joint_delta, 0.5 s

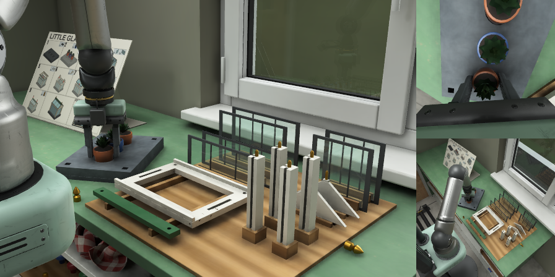R joints -35 50 8 104 -14 27 3, 422 334 829, 0 0 -100, 76 -65 0, 49. Torso joints 587. Camera -117 -582 1209, 66 68 -32, 72 -69 0

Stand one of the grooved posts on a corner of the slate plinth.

R506471507507504523496515
